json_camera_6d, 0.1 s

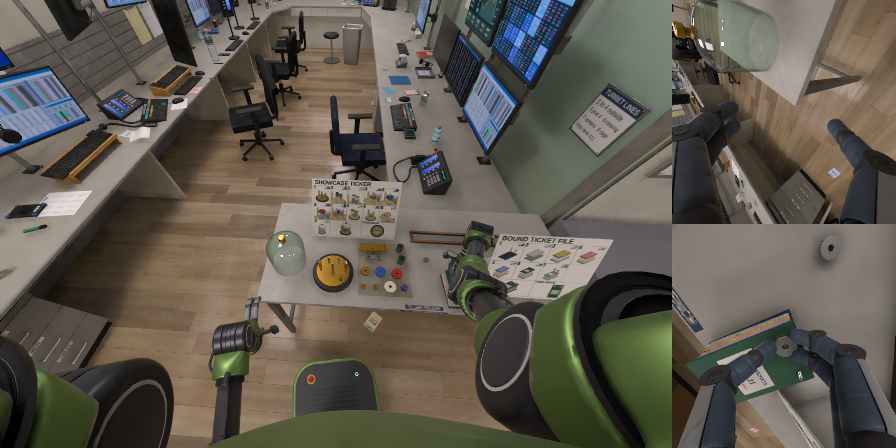R 505 210 969, 2 55 83, 32 -79 52, 14, tips 0 -16 144, 12 15 146, -12 15 146. L -268 317 774, -13 -14 98, 13 98 15, 98, tips 0 58 145, 12 -57 146, -12 -57 147. Base. Camera 989, 0 -59 -81
{"right": {"position": [0.505, 0.210, 0.969], "rotation": [-0.948, -0.256, 0.191, 0.319, -0.795, 0.516], "gripper": 0.014, "thumb": [0.000, -0.016, 0.144], "index": [0.012, 0.015, 0.146], "middle": [-0.012, 0.015, 0.146]}, "left": {"position": [-0.268, 0.317, 0.774], "rotation": [0.983, -0.145, 0.110, 0.128, 0.980, 0.154], "gripper": 0.098, "thumb": [0.000, 0.058, 0.145], "index": [0.012, -0.057, 0.146], "middle": [-0.012, -0.057, 0.147]}, "base": [0.000, 0.000, 0.000]}

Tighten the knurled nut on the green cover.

{"right": {"position": [0.504, 0.210, 0.970], "rotation": [-0.586, -0.657, 0.474, 0.810, -0.499, 0.309], "gripper": 0.000, "thumb": [0.000, 0.007, 0.132], "index": [0.012, -0.004, 0.138], "middle": [-0.012, -0.004, 0.137]}, "left": {"position": [-0.268, 0.317, 0.774], "rotation": [0.983, -0.146, 0.109, 0.128, 0.980, 0.154], "gripper": 0.099, "thumb": [0.000, 0.059, 0.145], "index": [0.012, -0.058, 0.146], "middle": [-0.012, -0.057, 0.147]}, "base": [0.000, 0.000, 0.000]}
